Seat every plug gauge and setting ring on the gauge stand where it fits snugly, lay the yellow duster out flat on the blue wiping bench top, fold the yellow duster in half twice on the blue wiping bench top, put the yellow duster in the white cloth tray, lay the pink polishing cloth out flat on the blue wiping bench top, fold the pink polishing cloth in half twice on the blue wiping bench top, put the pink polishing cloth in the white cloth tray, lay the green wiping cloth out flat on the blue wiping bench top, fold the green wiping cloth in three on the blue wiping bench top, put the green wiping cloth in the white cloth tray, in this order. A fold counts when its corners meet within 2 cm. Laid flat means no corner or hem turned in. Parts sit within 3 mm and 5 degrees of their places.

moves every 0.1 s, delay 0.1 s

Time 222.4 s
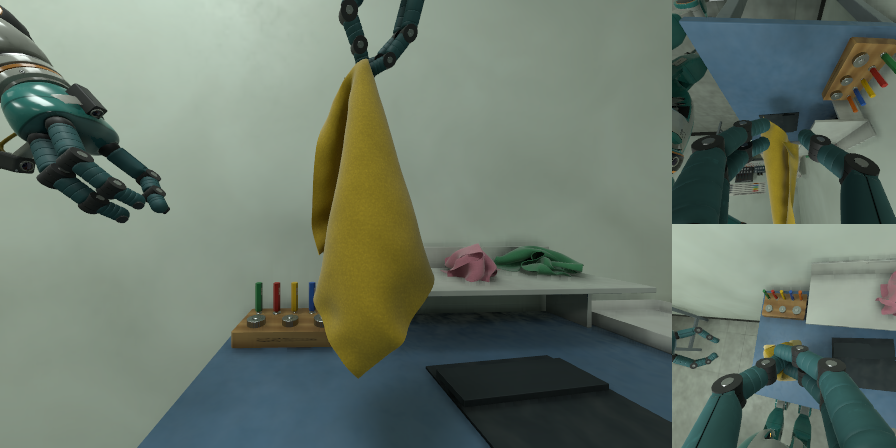C500 R510449324473588540596519522000t500495644i512498644m488505648e584440281 L442495319564576510495491599030t500524645i512477646m488477647e371467248 E497500

hold
hold
hold
hold
hold
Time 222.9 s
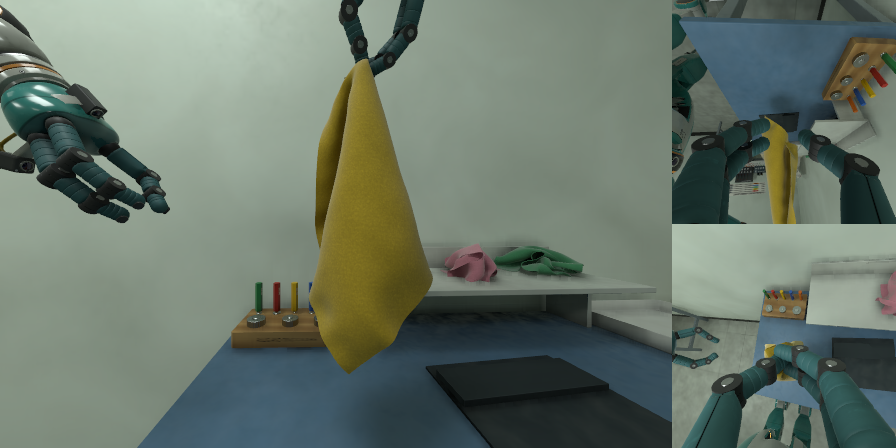C500 R510449324473588540596519522000t500495644i512498644m488505648e584440281 L442495319564576510495491599030t500524645i512477646m488477647e371467248 E497500

hold
hold
hold
hold
hold
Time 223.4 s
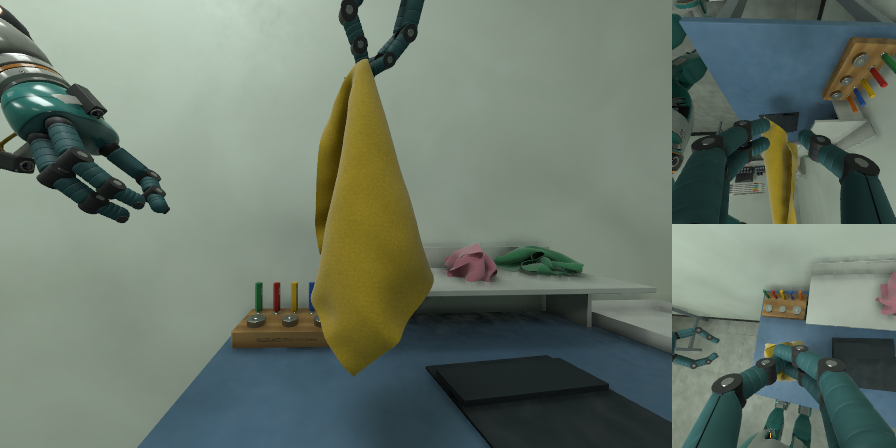C500 R510449324473588540596519522000t500495644i512498644m488505648e584440281 L442495319564576510495491599030t500524645i512477646m488477647e371467248 E497500

hold
hold
hold
hold
hold
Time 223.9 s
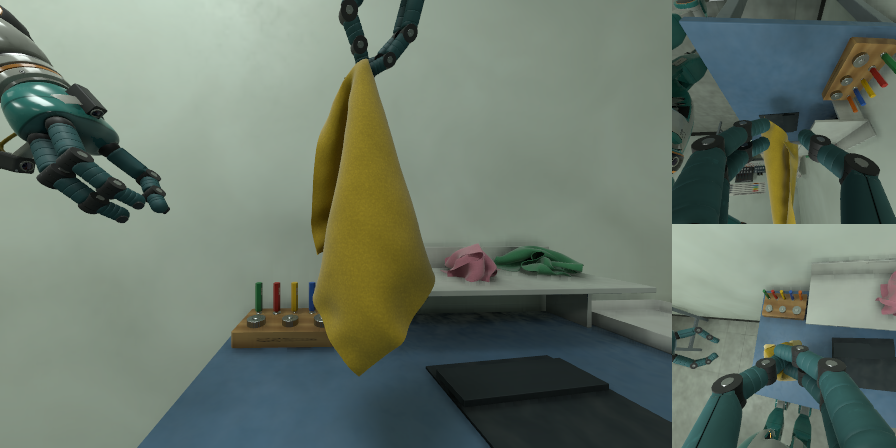C500 R510449324473588540596519522000t500495644i512498644m488505648e584440281 L442495319564576510495491599030t500524645i512477646m488477647e371467248 E497500

hold
hold
hold
hold
hold
